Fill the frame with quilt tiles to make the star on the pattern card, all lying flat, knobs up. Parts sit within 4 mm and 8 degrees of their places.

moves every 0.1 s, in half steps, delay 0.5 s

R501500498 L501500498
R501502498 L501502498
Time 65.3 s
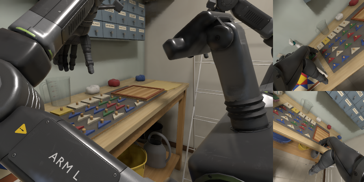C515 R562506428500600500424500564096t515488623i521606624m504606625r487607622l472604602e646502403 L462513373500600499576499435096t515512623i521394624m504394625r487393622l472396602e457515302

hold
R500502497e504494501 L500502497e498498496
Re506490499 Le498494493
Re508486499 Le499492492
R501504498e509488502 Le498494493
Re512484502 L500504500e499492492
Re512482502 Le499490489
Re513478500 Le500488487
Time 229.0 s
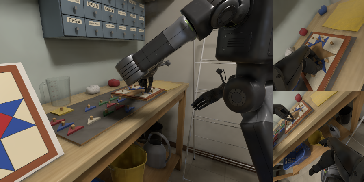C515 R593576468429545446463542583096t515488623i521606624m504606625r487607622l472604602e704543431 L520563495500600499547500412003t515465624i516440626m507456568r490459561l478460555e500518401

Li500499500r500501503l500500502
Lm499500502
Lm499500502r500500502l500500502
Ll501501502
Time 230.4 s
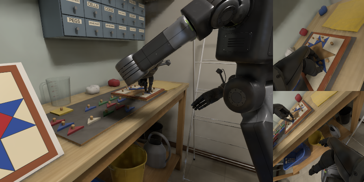C515 R593576468429545446463542583096t515488623i521606624m504606625r487607622l472604602e704543431 L521562495500600499547500412010t515471624i515435625m506457574r491460566l479461559e500518401

L499484498500502500500
L499468496500504500500
L493462488500508500500
L481472460500520500500
L467488429500536500500
L454500398500550500500
L446502381500558500500
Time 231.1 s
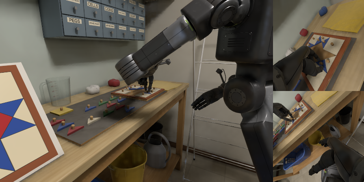C515 R593576468429545446463542583096t515488623i521606624m504606625r487607622l472604602e704543431 L521560495500600499546500411010t515471624i515435625m506457574r491460566l479461559e499516401

L446500381500558500500
L447500390499558498500
L451500401499552498500
L454498415499544498500
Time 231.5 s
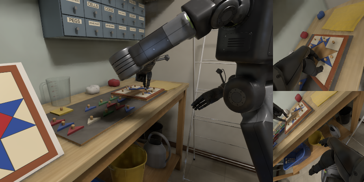C515 R593576468429544446463542583096t515488623i521606624m504606625r487607622l472604602e704543431 L516555485499600499530500405010t515471624i515435625m506457574r491460566l479461559e491506385

L461500423499542498500
L462502425500542500500
L463504424500542500500
L469508435500536500500
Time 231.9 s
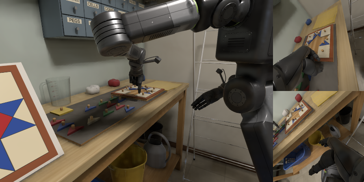C515 R593576467429545446463542583096t515488623i521606624m504606625r487607622l472604602e704543431 L505555461499600499489499401010t515471624i515435625m506457574r491460566l479461559e487481363

L482520456499524498500
L492526477499514498500
L499526492500506500500
L501518497
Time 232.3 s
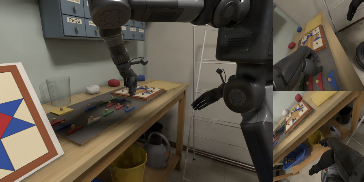C515 R593576467429545446463542583096t515488623i521606624m504606625r487607622l472604602e704543431 L496555445499600500461499408010t515471624i515435625m506457574r491460566l479461559e489467356

hold
hold
hold
hold
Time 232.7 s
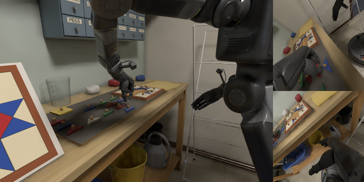C515 R593576467429545446463542583096t515488623i521606624m504606625r487607622l472604602e704543431 L493558436500600500447500415010t515471624i515435625m506457574r491460566l479461559e489467356

hold
L501500504
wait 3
L503512501
L503522501
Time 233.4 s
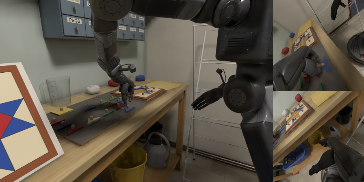C515 R593576467429545446463542583096t515488623i521606624m504606625r487607622l472604602e704543431 L493560436499600500447500415010t515471624i515435625m506457574r491460566l479461559e489467356

L503528501
L501526502
L500520500
L501512497
L502506499
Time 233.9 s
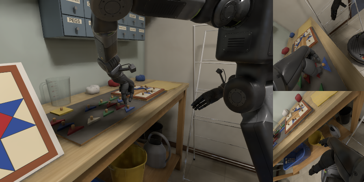C515 R593576467429545446463542583096t515488623i521606624m504606625r487607622l472604602e704543431 L493561436499600500447500415010t515471624i515435625m506457574r491460566l479461559e489468356

hold
Lt500498500i500503500
Lt500496500i500505500
Lt500496500i500505500
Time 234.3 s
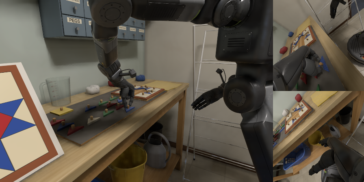C515 R593576467429545446463542583096t515488623i521606624m504606625r487607622l472604602e704543431 L493565436499600500447500415010t515471624i515435625m506457574r491460566l479461559e488471357

Lt500496500i500505500
Lt500496500i501505500
Lt500496500i501506500
Lt500498499i500504499
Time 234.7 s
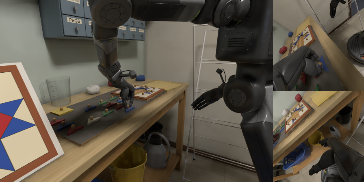C515 R593576467429545446463542583096t515488623i521606624m504606625r487607622l472604602e704543431 L493566436499600500447500415008t515470624i515437626m506457574r491460566l479461559e488471357

Lt501497499i501505498m500500498r499499498l500500498
Lt501493498i501507498m500500497r500500497
Li501505499r500500497l500500497
Lm500500497r500499497
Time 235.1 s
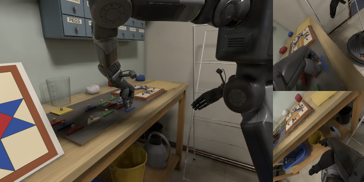C515 R593576467429545446463542583096t515488623i521606624m504606625r487607622l472604602e704543431 L493566436499600500447500415002t515466625i516441626m506457574r491460566l479461559e488471357

hold
Lt500494499i501506498m500500498l500499499
hold
L500494500
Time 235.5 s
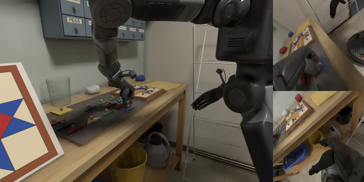C515 R593576467429545446463542583096t515488623i521606624m504606625r487607622l472604602e704543431 L493566436499600500447500415001t515466624i516443626m506457572r490460563l479461558e488471357

L500480500
L501460504500498500500
L505442509500494500500
L511446524500486500500
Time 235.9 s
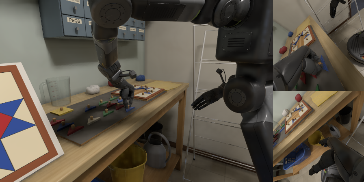C515 R593576467429545446463542583096t515488623i521606624m504606625r487607622l472604602e704543431 L493566436499600500447500415001t515466625i516443626m506457569r490459561l478460555e488471357

L521470546498472501500
L531490561499460498500
L534500569500458500500
L532502569500458500500
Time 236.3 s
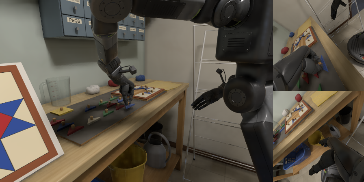C515 R593576467429545446463542583096t515488623i521606624m504606625r487607622l472604602e704543431 L493558437499600500448500414001t515466625i516443626m506457569r490459561l478460555e489466356

L529502568500458500500
L531502574502454499500
L537502589501444502500
L541500604501434502500t502494498m500500499
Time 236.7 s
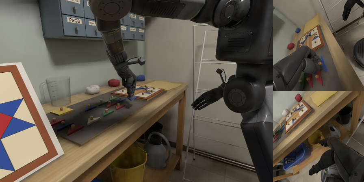C515 R593576467429545446463542583096t515488623i521606624m504606625r487607622l472604602e704543431 L499554447499600499470499405001t515466625i516443626m506457569r490459561l478460555e488469357

L544498614501426502500
L547500617501422502500
L552502617501420502500e565620664
L556504618501422502500e579592675
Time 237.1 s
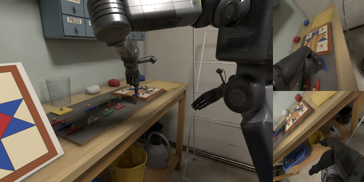C515 R593576467429545446463542583096t515488623i521606624m504606625r487607622l472604602e704543431 L505554462500600499502499400001t515466625i516443626m506457569r490459561l478460555e487486365

L553504608499430503500
L546508590498440501500
L532518558498460501500
L520530531499478503500
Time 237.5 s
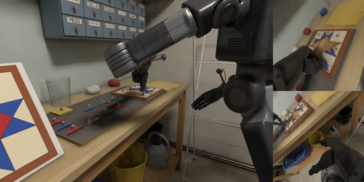C515 R593576467429545446463542583096t515488623i521606624m504606625r487607622l472604602e704543431 L515554486501600499552499415001t516466625i516443626m506456568r490459561l478460555e496513392

L509530512
L503524503
L500516500
hold
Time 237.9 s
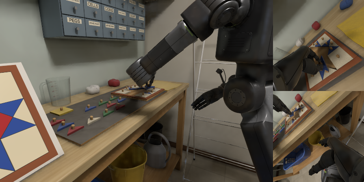C515 R593576468428544446463542583096t515488623i521606624m504606625r487607622l472604602e704543431 L524555505501600499583499444001t516466625i516443626m506456568r490459561l478460555e511523420

hold
hold
hold
hold
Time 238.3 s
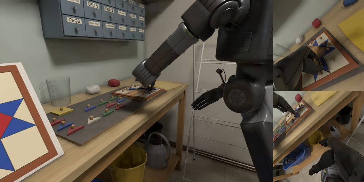C515 R593576468429545446463542583096t515488623i521606624m504606625r487607622l472604602e704543431 L525560506500600499585500447001t516466625i516443626m506456568r490459561l478460555e514525421

L499502496
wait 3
L500504500500504500500
L500506500500506500500
L500510500
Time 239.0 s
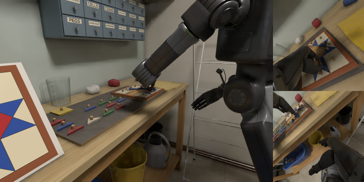C515 R593576468429545446463542583096t515488623i521606624m504606625r487607622l472604602e704543431 L525560506500600499585500447001t516466625i516443626m506456568r490459561l478460555e514525421

L500512500
L502512499
L504510499
L506508500
L507504502
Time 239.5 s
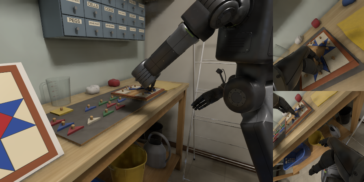C515 R593576468429545446463542583096t515488623i521606624m504606625r487607622l472604602e704543431 L525561506500600499583500445001t516466625i516443626m506456568r490459561l478460555e514525420

L507504502
L504504500t500495499i500504499
Lt500498500i500501500
L502502499t500501500i500499500
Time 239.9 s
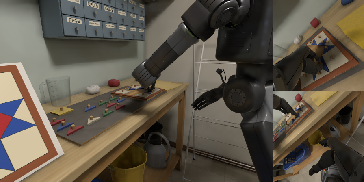C515 R593576468429545446463542583096t515488623i521606624m504606625r487607622l472604602e704543431 L525563506500600499583500444001t516466625i516443626m506456568r490459561l478460555e514526420

Lt500501500i500499500
Lt501502500i500498500
Lt501503500i500498500
Lt500506499i499493499m500500501r500500501l500500501
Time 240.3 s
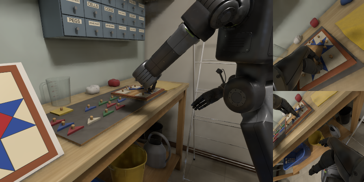C515 R593576468429545446463542583096t515488623i521606624m504606625r487607622l472604602e704543431 L526563506500600499583500444001t516466625i516443626m506456568r490459561l478460555e515526420

Lt499504500i499492499m500500502r500500502l500500502
Lt499502500i499495500m500500502
Lm500500502r500500502l500500502
Lt500499500i500501500m500500502r500500502
Lm500500502
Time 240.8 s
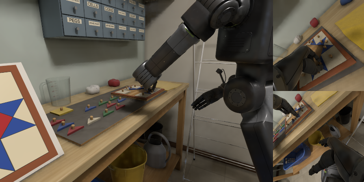C515 R593576468429544446463542583096t515488623i521606624m504606625r487607622l472604602e704543431 L527563506500600499583500444006t516469625i516440626m506456568r490459561l478460555e515526420

Lm500500502r500500502
Lm500500502r500501501l501501501
L500500500m500500502r500501501
L500498500
L500496500
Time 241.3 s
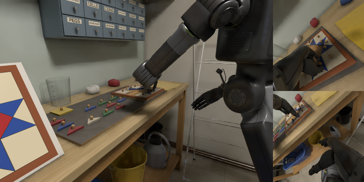C515 R593576468429544446463542583096t515488623i521606624m504606625r487607622l472604602e704543431 L527563506500600499583500444011t515472625i515435626m506457572r490459565l478460558e515526420

L500496500
hold
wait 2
L500494500
L500482500
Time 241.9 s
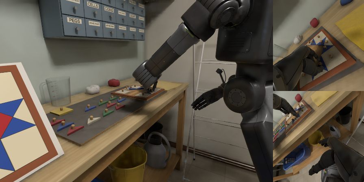C515 R593576468429544446463542583096t515488623i521606624m504606625r487607622l472604602e704543431 L527563506500600499583500444011t515471625i515435626m506457574r490460566l479461559e515526420

L497466497
L488460490e480482497
L464470471
L440488452
L416500435
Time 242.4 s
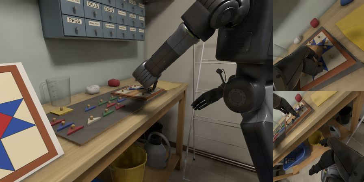C515 R593576468429544446463542583096t515488623i521606624m504606625r487607622l472604602e704543431 L527561506500600499583500444011t515471625i515435625m506457574r490460566l479461559e514525421

L403502427
L398500420e443464397
L396498415500498500500e445452390
L395498413e452444392
